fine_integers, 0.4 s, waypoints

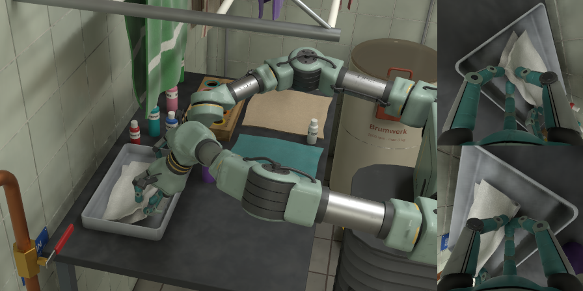R 731 -122 35, 47 0 -88, -88 1 -47, 1, tips 0 -12 144, 3 6 142, -6 2 142. L 721 54 58, 51 -1 -86, 86 0 51, 22, tips 0 19 147, 16 -10 147, -17 -10 147. Base. Camera 314 1123 1027, 18 -80 -57, -97 -23 3
73056,-12198,3539,-19373,19532,-4933,58,0,-1180,14430,339,581,14202,-600,202,14183,72079,5436,5789,19187,19142,5219,2233,0,1913,14671,1635,-993,14701,-1661,-972,14685,0,0,0

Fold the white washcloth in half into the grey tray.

73050,-12198,3531,-19375,19535,-4927,2324,0,1221,12824,-2040,-1235,11857,2013,-1144,11904,72562,5435,7839,18795,18759,5746,2222,0,1843,14677,1683,-1050,14674,-1641,-942,14682,-6,-6,1
